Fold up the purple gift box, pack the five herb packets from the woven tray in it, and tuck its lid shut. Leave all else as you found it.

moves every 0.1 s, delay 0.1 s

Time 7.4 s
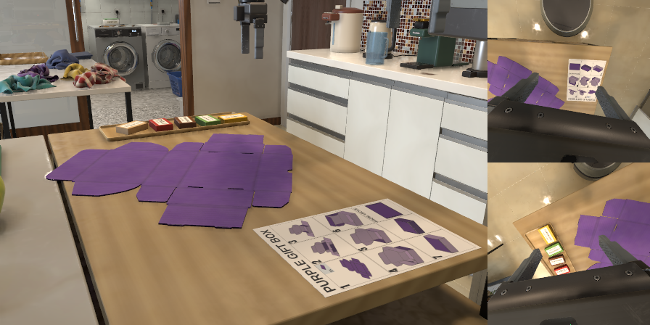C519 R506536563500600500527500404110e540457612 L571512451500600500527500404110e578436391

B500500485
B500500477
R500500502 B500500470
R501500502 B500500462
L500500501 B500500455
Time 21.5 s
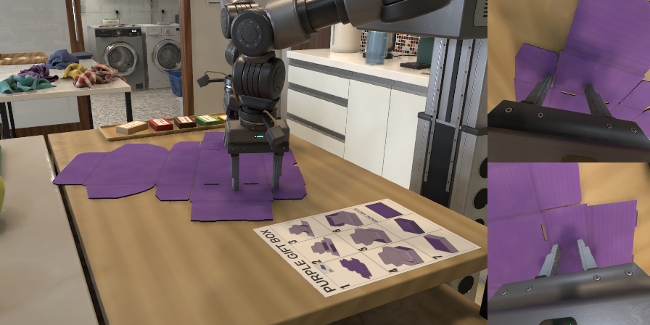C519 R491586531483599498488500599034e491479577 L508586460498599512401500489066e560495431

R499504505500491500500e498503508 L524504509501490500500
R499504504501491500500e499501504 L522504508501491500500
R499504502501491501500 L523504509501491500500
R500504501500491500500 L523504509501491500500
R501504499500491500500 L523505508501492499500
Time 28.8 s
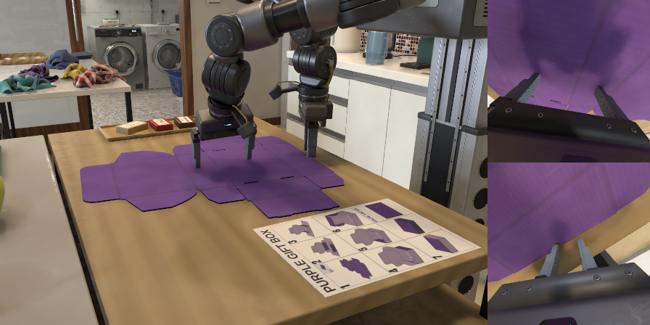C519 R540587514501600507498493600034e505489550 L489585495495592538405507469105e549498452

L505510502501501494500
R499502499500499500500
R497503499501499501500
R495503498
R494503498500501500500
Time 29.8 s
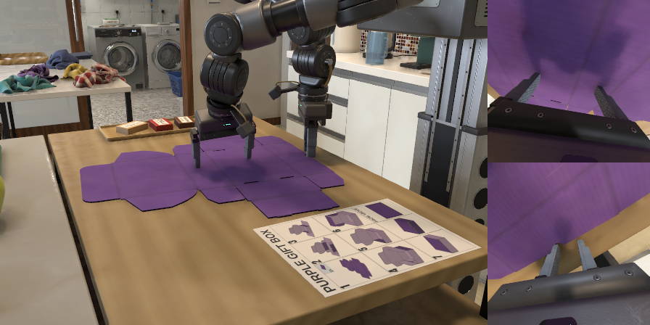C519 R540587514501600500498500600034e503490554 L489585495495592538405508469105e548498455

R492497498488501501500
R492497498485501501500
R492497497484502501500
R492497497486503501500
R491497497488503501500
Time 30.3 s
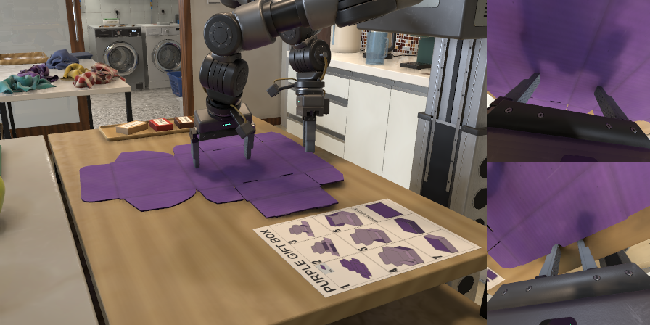C519 R539585513501597477499523597034e497492565 L489585495495592538405508469105e548498455

R491498497489502501500
R491499497491500501500
R492499498494496500500
R492500499498492501500
R493501499500491501500e497495505
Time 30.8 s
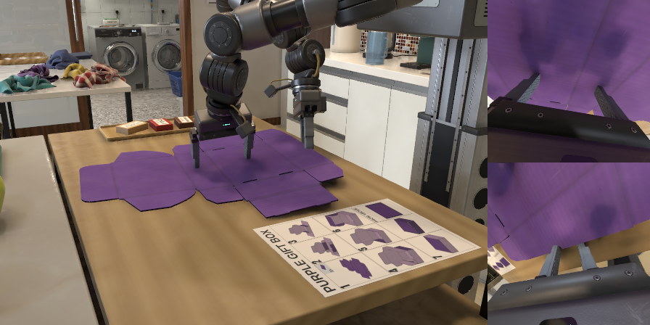C519 R538584513503593464494537593034e493496577 L489585495495592538405508469105e548498455

R493501499500491502500e498493501
R493500499501493506500e501492491
R492500499502496510500
R492500498502497511500 L507510502502501494500
R492500498502497511500
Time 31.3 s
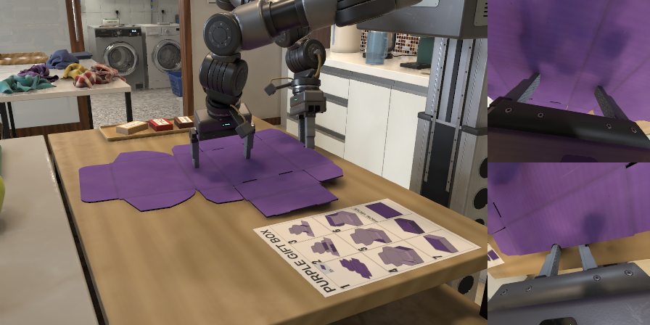C519 R538585514498594467478532592035e494493573 L489585495495592538405508469105e548498455

R492499498501497511500
R493500498501497511500
R493500498501496511500
R493500498501496511500
R493500497500496511500
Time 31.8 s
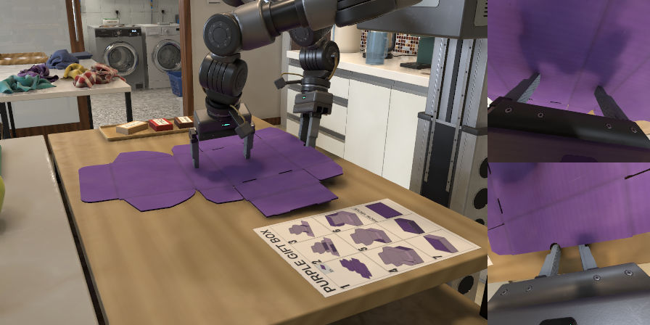C519 R537584514484594469468525591034e498491563 L489585495495592538405508470105e548498455

R493500497500495510500
R493500497500495510500
R492501497499496511500
R491501496498499514500
R490500494498502514488 L508511502501500495500
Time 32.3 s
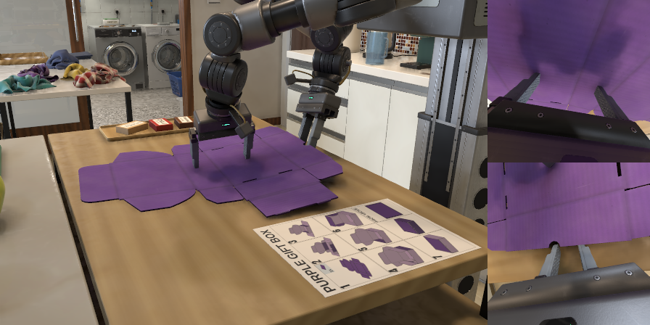C519 R536584514466588466457517589034e508491547 L489585495495592538405508469105e548498455

R489500492498504508500 L507513501500499497500
R489500493498505502500 L506514501499498500500
R491501495498506499500 L505515500498497501500
R492501495499505498500 L504515500499497501500
R494500496499503499500
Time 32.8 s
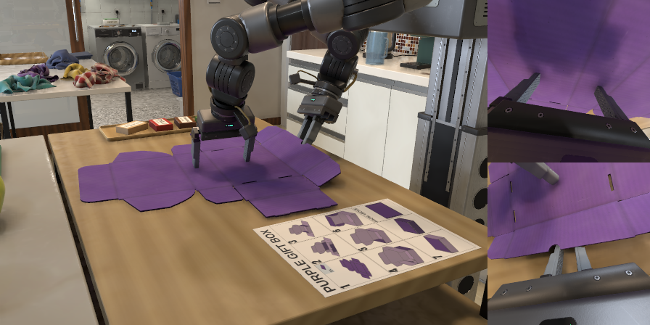C519 R534584512459585468465518592023e513491542 L489586495488593535405500467105e550499450

R495500496
L503513500
hold
hold
R493491494499499497478
R489481492497499494500
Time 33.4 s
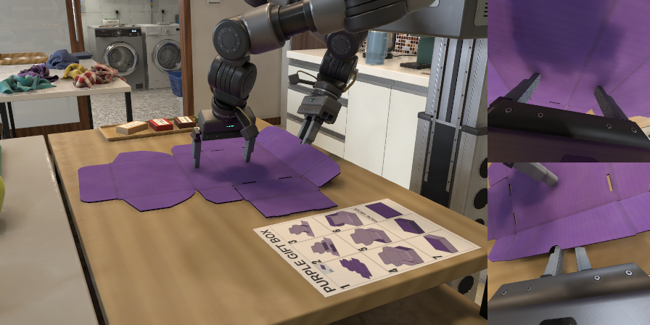C519 R534584512459585468466519592023e511490544 L489586495488593536406500467105e550500449

R481477492496499495500e476476527
R475480492496499497500
R469486492495499497500
R465492492492500496500
R463499493490500497500
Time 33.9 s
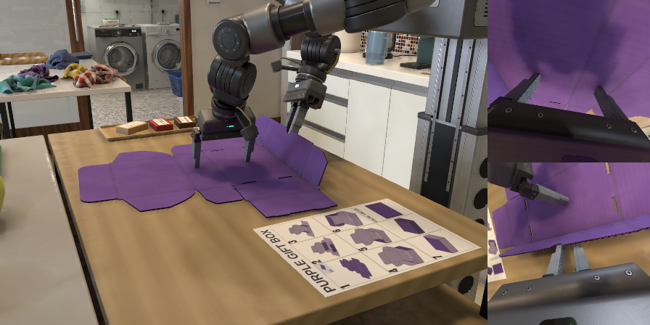C519 R525575508466586462466526590011e500483558 L489586495488592536406500467105e550500449

R465506496491500498500
R471511498494501498500
R477512500495501499500e493511529
R485509501e496506517
R490503504500502499533
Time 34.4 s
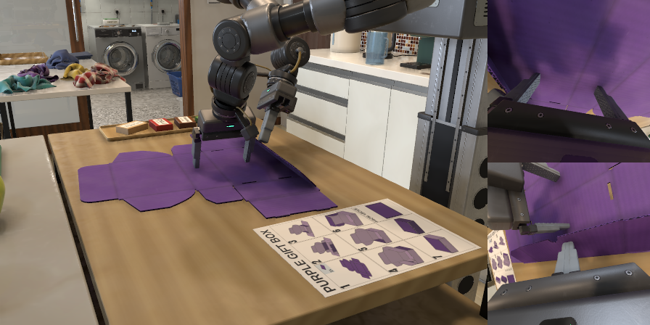C519 R511578506470582451468540586000e491489581 L489586495487592536406500467105e551500449

R493494514505509491500
R496485527509516484500
R500479533510520481500
R503477533510522481540
R506482531508523482535e496473509
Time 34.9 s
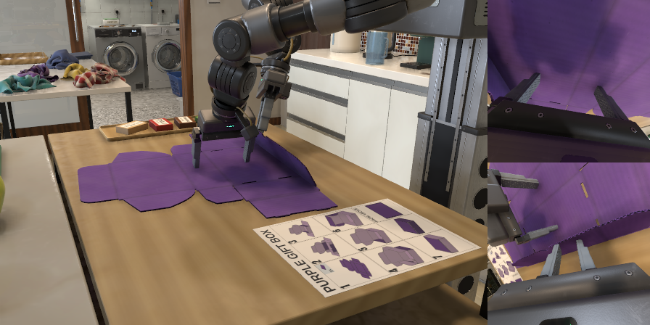C519 R511572516480591463493536593033e489481584 L489586495487592536406500466105e551500449

R509488529506525484500
R511496527503527487500
R513502526500529490500
R514505526499529492500
R514506525500529492500
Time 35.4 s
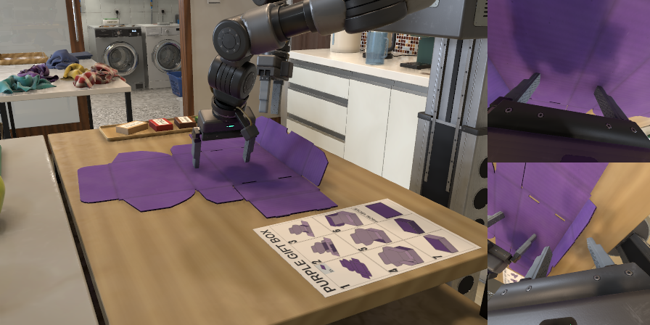C519 R517567531491597476545525585068e488474591 L489586495487592536406500466105e551500449

R514507524500529492500
R514507523499529493500e498505505
R515506523499529493500e499503504
R514505522499527492500e500503505 L504513499e501506504
R508504514500517495500
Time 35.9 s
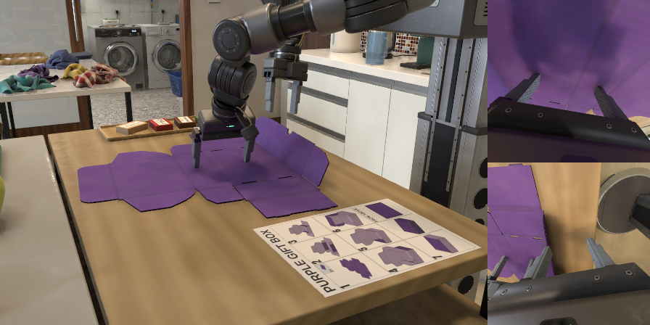C519 R527569546492597479589517543068e487478595 L489586495487592536406500466105e551499450

hold
hold
hold
hold
hold
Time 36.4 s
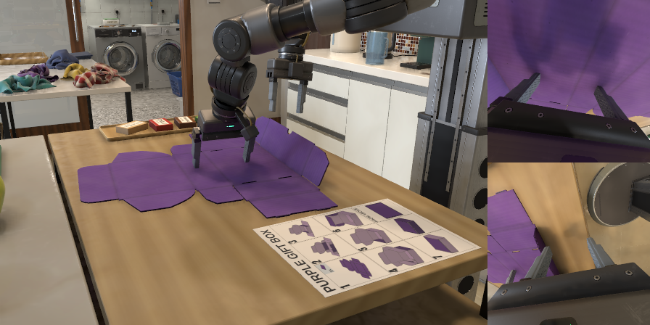C519 R528570548493598480593514534068e487478595 L489586495487592536406500466105e551500449

R495513500
R492525499
R487531498499499500500
R482528495
R478515492499500501500
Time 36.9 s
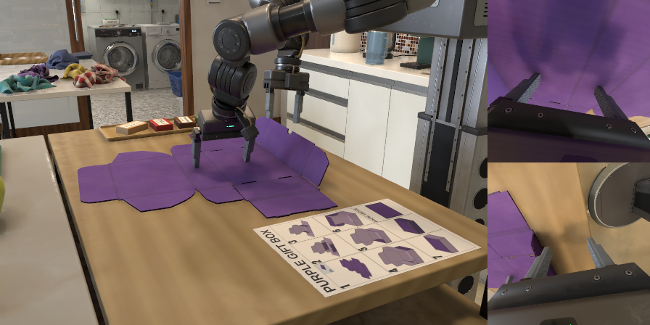C519 R526579548493598479593514535068e488486599 L489586495487592536406500466105e551500449

R474501489499500502505
R472495484499500503500
R473495478498500505500
R482496471497500507497e500493477
R491497465497500508460e502496465
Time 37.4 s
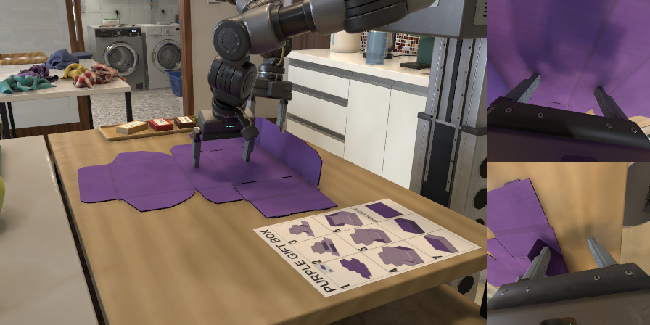C519 R513581541488597477592519535073e488488602 L489586495487592536406500466105e551500449

R500497464497500509460
R506498466497500509460
R512500472497500507460
R514501481497500504471
R510502490
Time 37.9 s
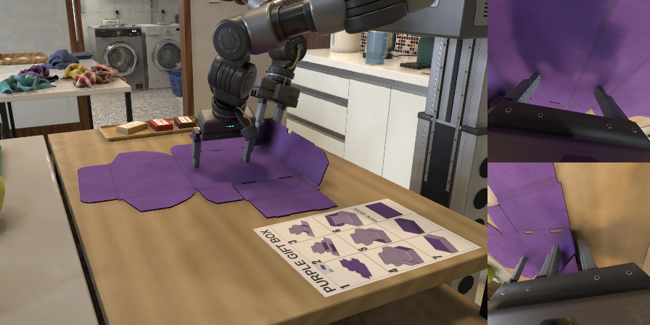C519 R515579523473592471587536533033e492488578 L489586495487592536406500466105e551500449

hold
hold
R499501500500499499496
hold
hold
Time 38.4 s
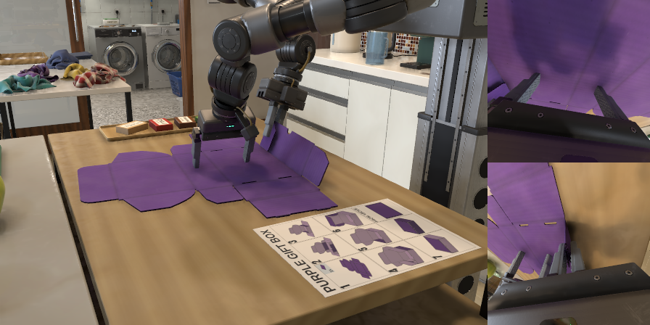C519 R516579522472591470587537533009e492489577 L489586495487592536406500466105e551500449

hold
R499501500500500500497
hold
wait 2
R498501499500500500500
hold
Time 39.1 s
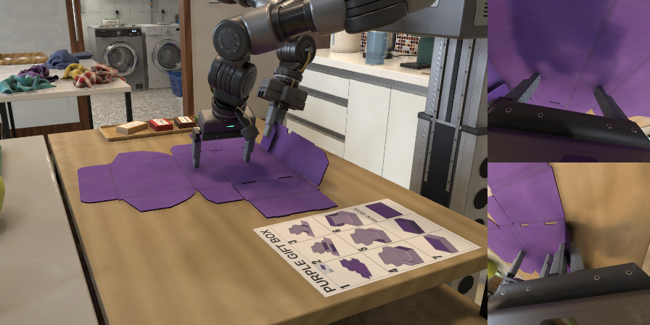C519 R516579522471591470587538532009e492489577 L489586495487592536406500466105e551500449

hold
hold
R498501499500500500509
hold
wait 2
R499498500501499497516
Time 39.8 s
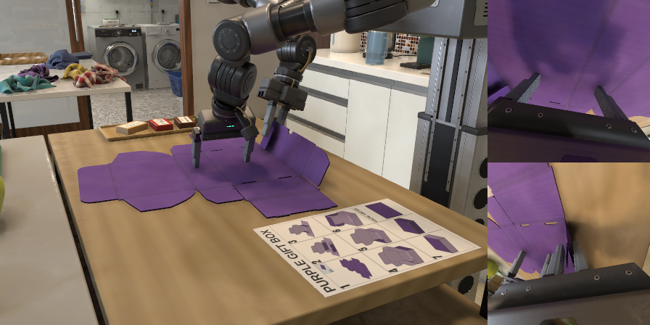C519 R516579521471591470587538531018e492489577 L489586495487592536406500466105e551500449

R500484503504498489500
R498471505506499482493
R488469508507499481500
R476477510506499484500
R462487510506500490500
